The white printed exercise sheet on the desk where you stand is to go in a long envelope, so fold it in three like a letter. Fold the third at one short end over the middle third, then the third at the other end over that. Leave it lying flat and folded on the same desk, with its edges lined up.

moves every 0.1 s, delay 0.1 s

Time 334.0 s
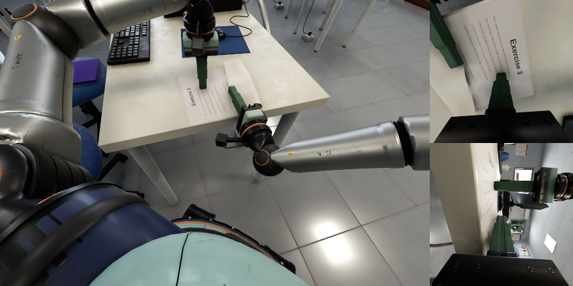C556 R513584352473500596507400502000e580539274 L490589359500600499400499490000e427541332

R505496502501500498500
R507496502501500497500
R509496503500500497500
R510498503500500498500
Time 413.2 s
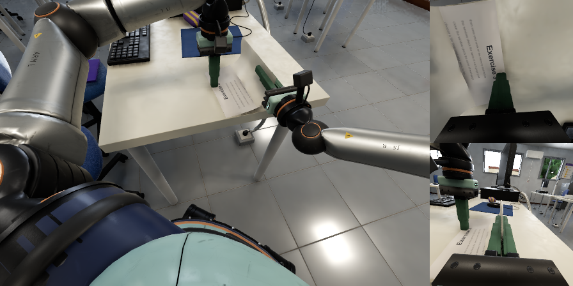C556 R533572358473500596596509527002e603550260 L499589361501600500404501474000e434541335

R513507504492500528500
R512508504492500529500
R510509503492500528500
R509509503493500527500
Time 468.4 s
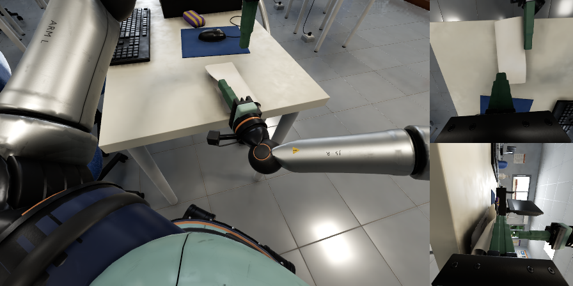C556 R505576349466500594506400502000e586544271 L518562365500600500406500466000e460524332

R526493486
R535493480
R538495476
R537499473
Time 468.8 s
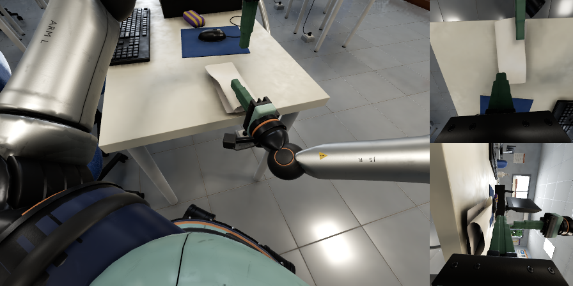C556 R518573341466500594506400502000e599541262 L518562365500600500406500466000e460524332

R534503470
R533507467
R532508467
R529507470
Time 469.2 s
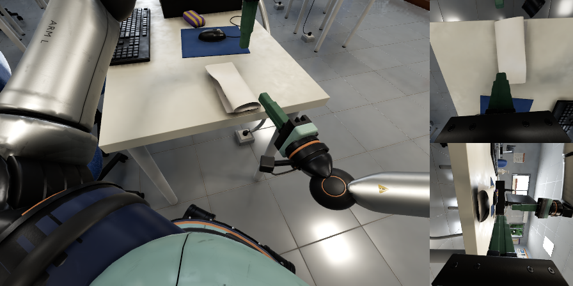C556 R533575327466500594506400502000e613542246 L518562365500600500406500467000e460524332

R524506475
R514504485
hold
hold
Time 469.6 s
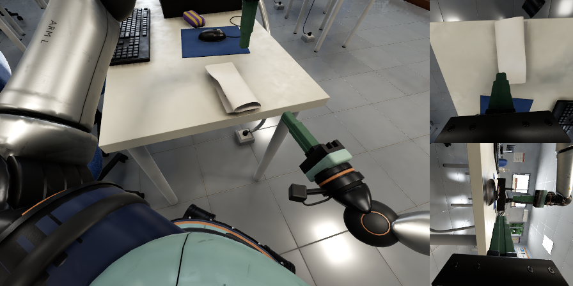C556 R541577319466500594506400502000e618543237 L518562365500600500406500467000e460524332

hold
R487498504 L494506502
R472495508e481496533 L488512504
R462493513 L483518505
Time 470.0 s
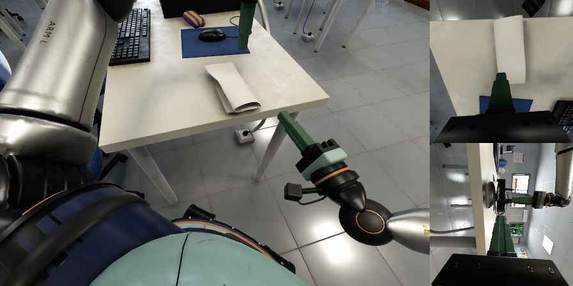C556 R535576320466500594506400502000e615542244 L516565366500600500406500466000e457525332

R461493517 L482520505
R468497526 L483524505
R478500536 L487526503
R483501542499500501500 L493525502
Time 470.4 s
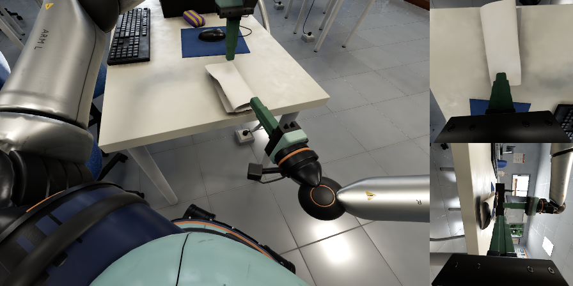C556 R521574332467500594506400502000e603542259 L509575368500600500406500466000e448530334

R485503542 L497523501
R486507540500500500500 L499519500
R488512536 L500516500
R493516521 L500513500
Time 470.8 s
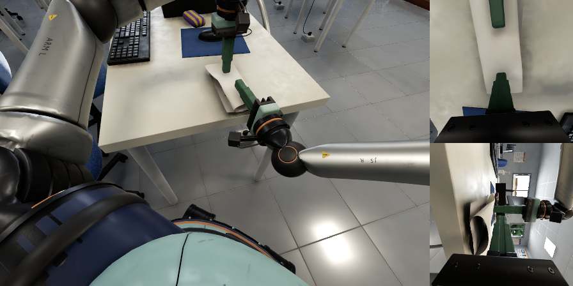C556 R515577350467500594507400502000e593546267 L508583368500600500406500466000e446535335

R498520507 L500512500
R500519500 L500510500
R501515500 L500508499
R501509500 L500504499
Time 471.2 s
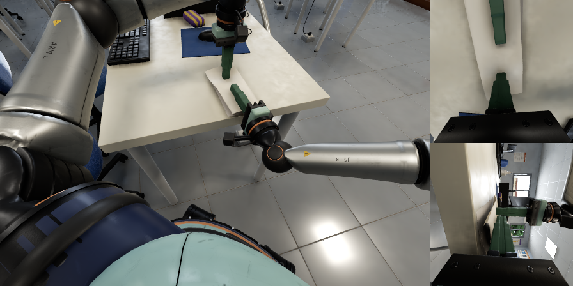C556 R514584352467500594507400502000e591552268 L508588368500600500406500466000e446537335

L500501500
hold
R500500500
hold
L500502500
hold
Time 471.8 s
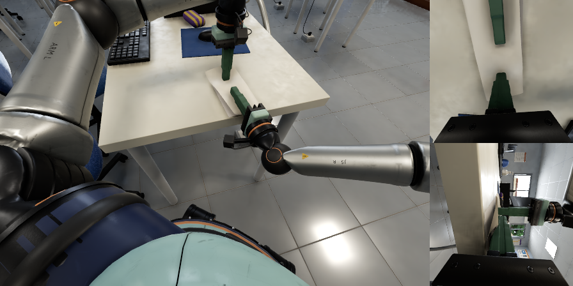C556 R514585352467500594507400502000e591552269 L508588368500600500406500466000e446537336

L500503500
hold
L500502500
L500502500
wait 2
R500501500 L500503500
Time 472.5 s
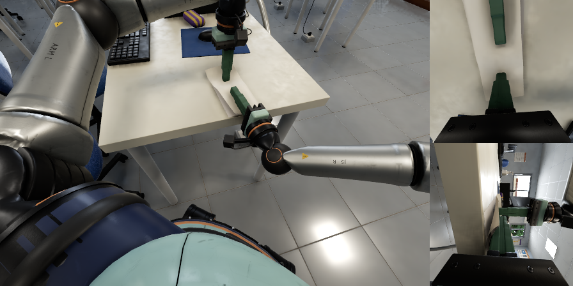C556 R514585352467500594507400502000e591552269 L508589368500600500406500466000e446537336

R500503500
R500504500
R500504501 L500504500
R500505500
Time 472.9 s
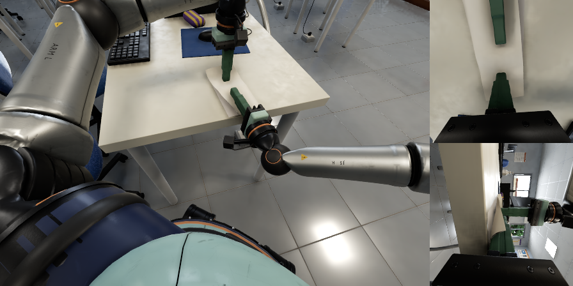C556 R514586352467500594507400502000e591553269 L508589368500600501406500466000e446537336

R500506500
hold
hold
R500505500
hold
hold
R500504500
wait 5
R500505500
hold
hold
hold
hold
R500502500 L499502500
R500499500 L499499500
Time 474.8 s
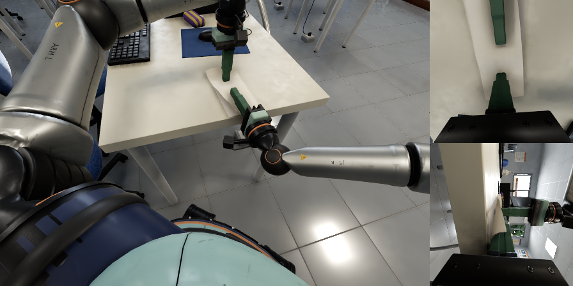C556 R514586352467500594506400502000e591553269 L508589368500600501406501466000e446537336

R500496500 L500496500
R501494500 L500494500
R501493500 L500493500
R500493500 L500493500
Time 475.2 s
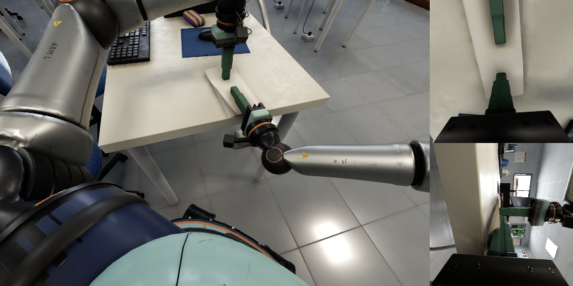C556 R514584352467500594507400503000e591551268 L508587368500600500406500466000e446536335

R499494500 L500494500
R500494500 L500494500
R500494500 L501494500
R500493500 L501493500
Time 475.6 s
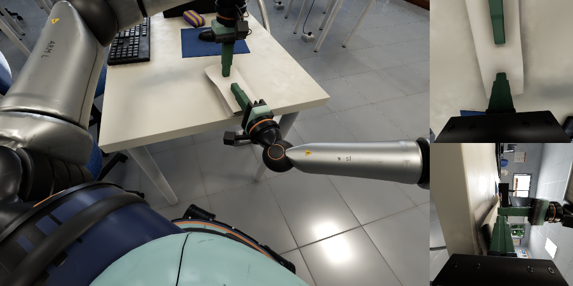C556 R514581352467500594507400502000e592549268 L508584368500600500406500466000e446535335

R500494500 L500493500
R500494500 L500494500
R500493500 L500494500
R501493499 L500493500
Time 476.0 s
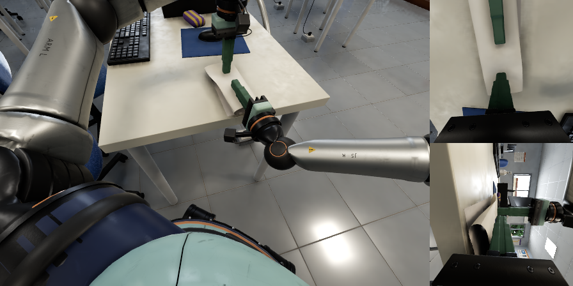C556 R514579352467500594507400502000e592547268 L508581368500600500406500466000e447534335

R508494493 L503491499
R516493486 L507489498
R522492481 L508487498
R524493478 L507487498
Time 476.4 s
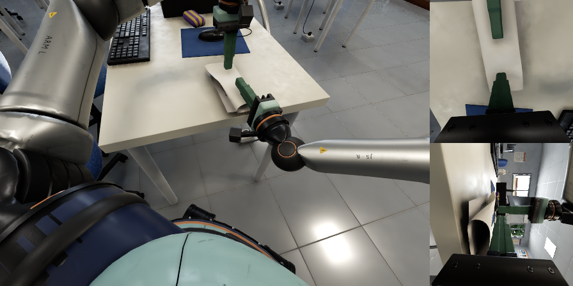C556 R519575347467500594507400502000e598544263 L510577368500600500406500466000e449532335

R524497475 L508487498
R523500473 L508487498500501501500
R522503472 L507487498
R521505472 L508488498
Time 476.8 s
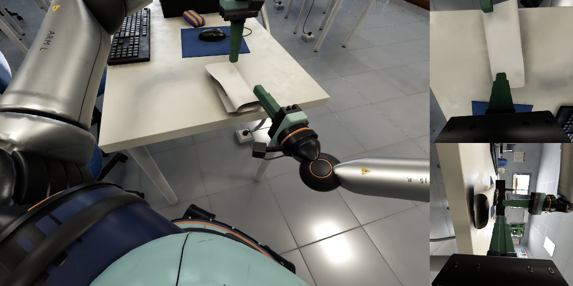C556 R529574336467500594507400503000e609543252 L513571367499600500406499467000e454529334

R520507471 L508488498
R520507472 L508487498
R518505475 L507487498
R514504480 L507488498
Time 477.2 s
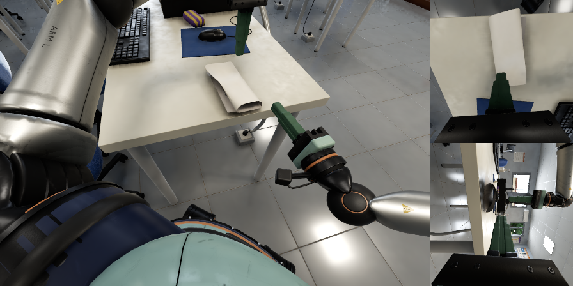C556 R538577323467500594507400503000e617545240 L517565366500600500406499467000e459526333

R507502489 L505493499499500500500
R502501497 L502498499
hold
hold
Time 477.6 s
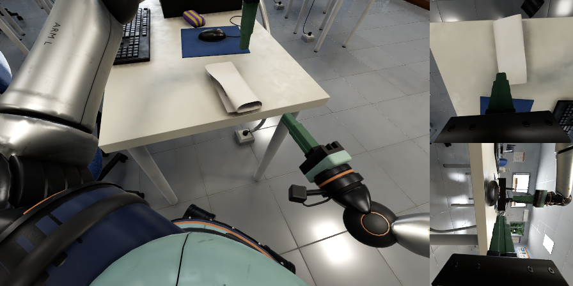C556 R541578319467500594507400503000e619546236 L518563365500600499405499467000e461525332

R489495508e492493516
R478491516
R473490524
R475492530
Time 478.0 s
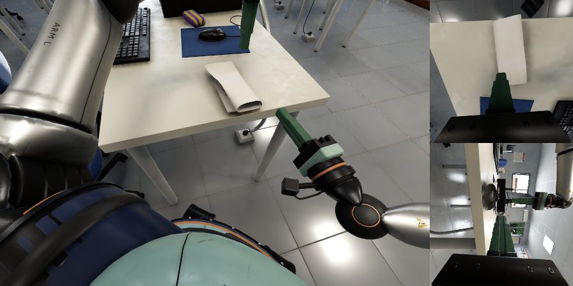C556 R535575324467500594507400502000e613543247 L518563365500600499405499467000e461525332

R479496535
R483500538
R485501540
R486502540
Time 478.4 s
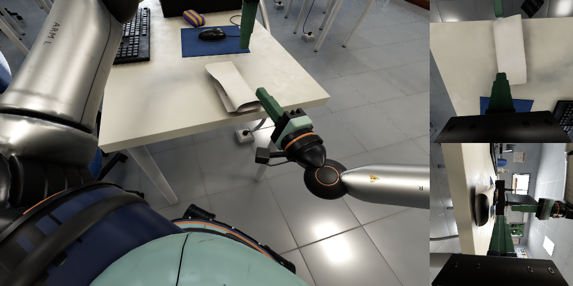C556 R526573340467500594507400502000e603543259 L518563365499600499405499467000e461525332

R489509535
R492516529
R497520517
R502520506
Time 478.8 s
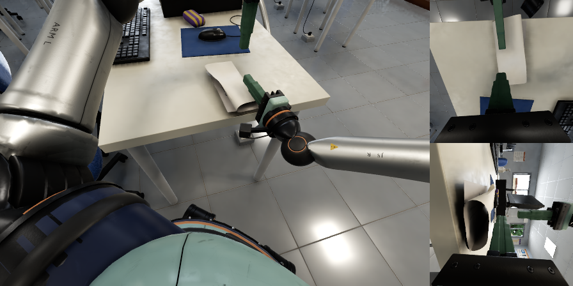C556 R522578354467500594507400502000e596549265 L518563365499600499405499467000e461525332

R504517501
R503514501
hold
R501503500
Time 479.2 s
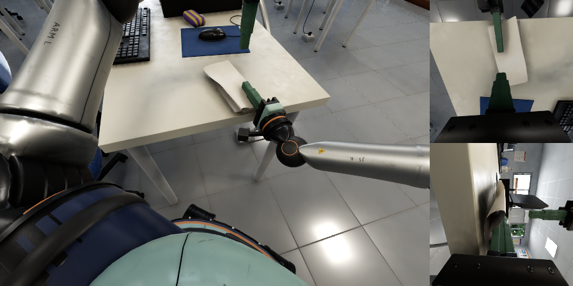C556 R523585355467500594507400502000e596553265 L518563365500600499405499467000e461525332

hold
hold
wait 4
R500497500
R500494500
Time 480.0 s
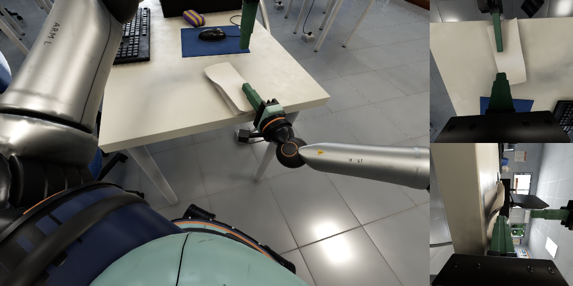C556 R523585355467500594507400502000e596552265 L518563365500600499405499467000e461525332

R500493500
R500493500
R500494500
R500494500
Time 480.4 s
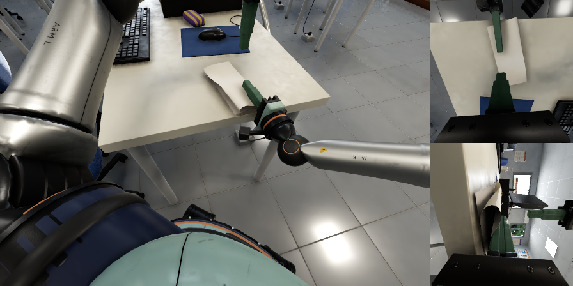C556 R523582355467500594507400502000e597550265 L518563365500600499405499467000e461525332

R500493500
R500493500
R500494500
R500494500
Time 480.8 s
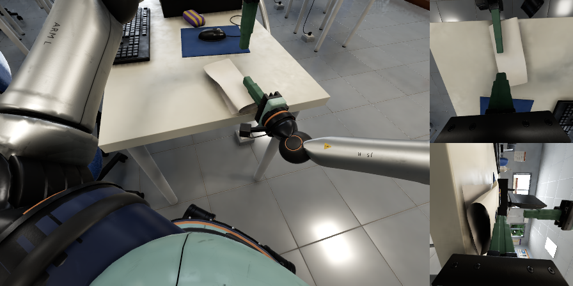C556 R523579355467500594507400502000e597548264 L518563365500600499405499467000e461525332

R500494500
R500494500
R500493500
R501493498
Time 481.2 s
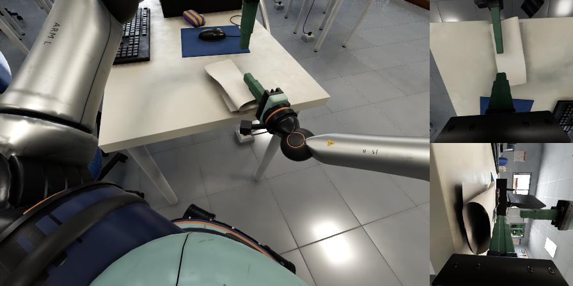C556 R523576355467500594507400502000e597546264 L518563365500600499405499467000e461525332

R504493488
R509492477e513488488
R514494469
R517496465
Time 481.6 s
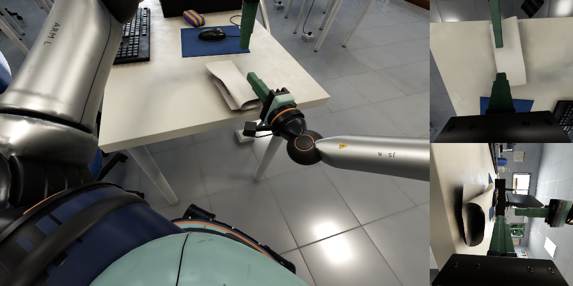C556 R526573348467500594507400502000e603542259 L518563365500600499405499467000e460525332

R519500465
R519504465
R520506465
R520507466
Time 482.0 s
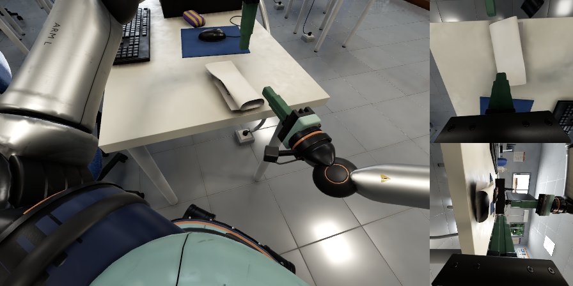C556 R534574332467500594507400503000e613543247 L518563365500600499405499467000e460525332

R518507469
R515505475
R508503486
hold
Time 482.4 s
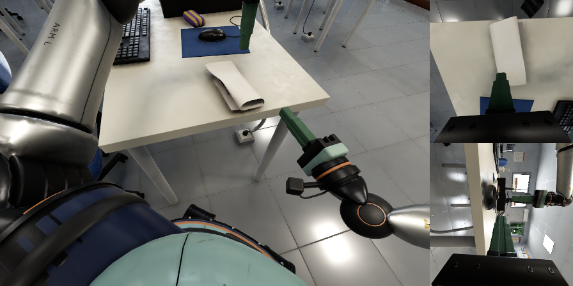C556 R541576320467500594507400503000e619545236 L518563365500600499405499467000e460525332

R500501500
R500500500
R498499502
R486496509
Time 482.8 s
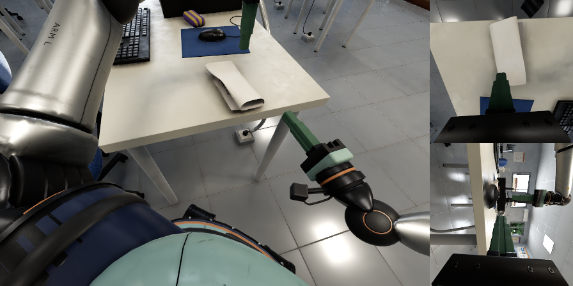C556 R541577320467500594507400503000e619545236 L518563365500600499405499467000e460525332

R474493519
R471494530500500499500e475493540
R473496538e473494538
R477498543e473497533
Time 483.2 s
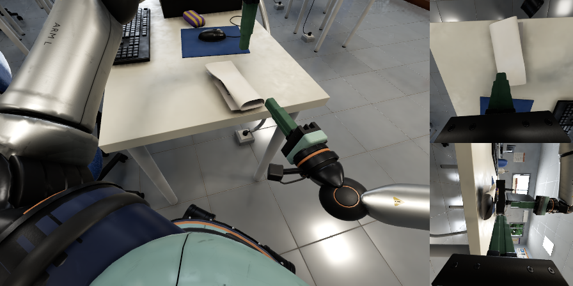C556 R529574332467500594506400502000e609543252 L518563365499600499405499467000e460525332

R482501545
R484504547
R486508543
R493516528
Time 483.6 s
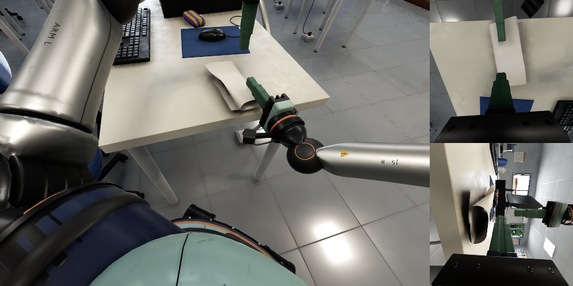C556 R522575352467500594506400502000e598545264 L518563365499600499405499467000e460525332

R501524512
R505524503
R503518501
R502510500
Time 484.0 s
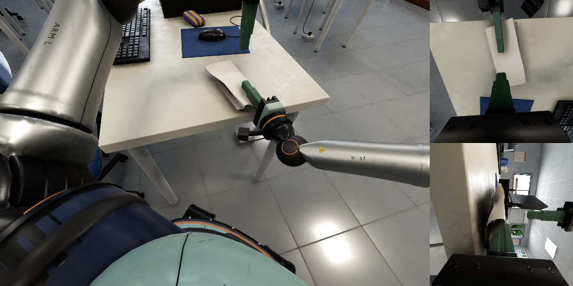C556 R523585355467500594506400502000e596552265 L518563365500600499405499467000e460525332

hold
hold
hold
hold
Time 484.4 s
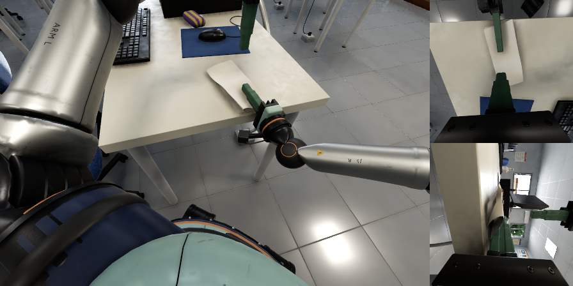C556 R523585355467500594506400502000e596553265 L518563365500600499405499467000e460525332

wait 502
R500497500
R500494500
R500493500
R500494501
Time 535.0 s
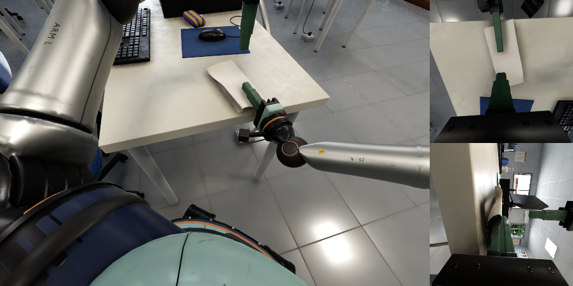C556 R523583355467500594506400502000e597551265 L518563365500600499405499467000e460525332

R500494500
R500493500
R500493500
R500493500
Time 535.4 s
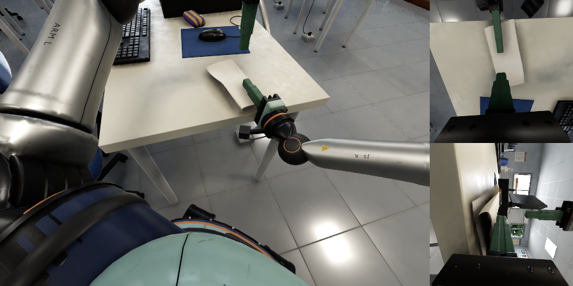C556 R523581355467500594506400502000e597549265 L518563365500600499405499467000e460525332

R500494500
R500494500
R500494500
R501493500
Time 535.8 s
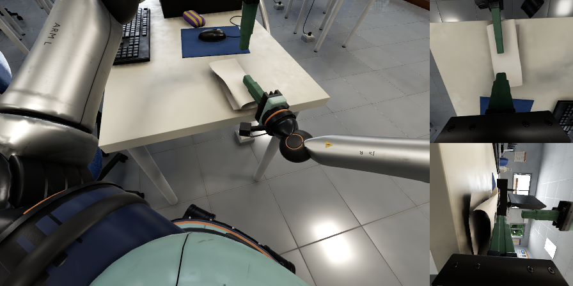C556 R523578355467500594506400502000e597547264 L518563365500600499405499467000e460525332

R500493500
R501494498
R504493488
R510492478
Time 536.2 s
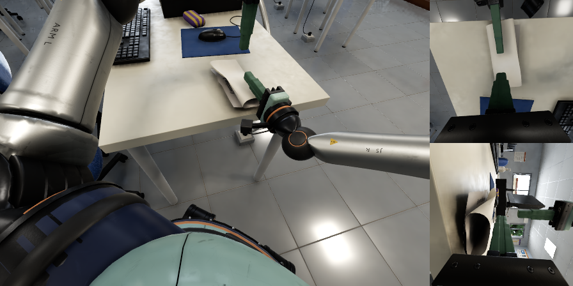C556 R524575353467500594506400502000e599545263 L518563365500600499405499467000e460525332

R514494469500500501500
R517496465
R519500465
R519504466
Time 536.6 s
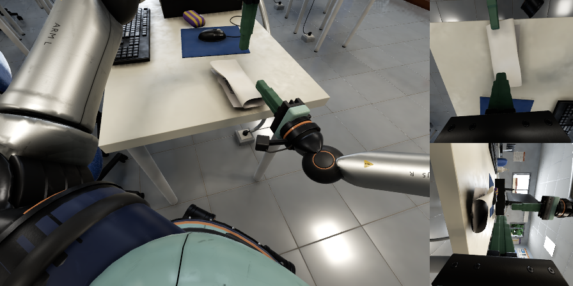C556 R531573338467500594507400503000e608543253 L518563365500600499405499467000e460525332

R520507465
R520507465
R518506469e517503471
R515505475e513501475
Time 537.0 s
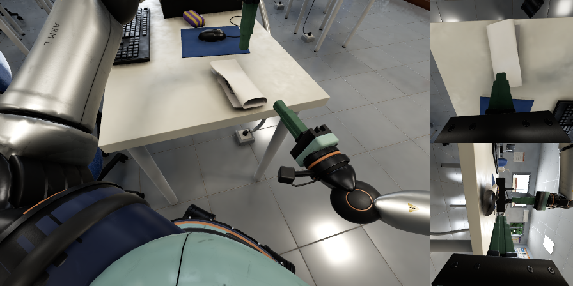C556 R539576323467500594507400503000e617545240 L518563365500600499405499467000e460525332

R508503486
hold
hold
hold
R486498506
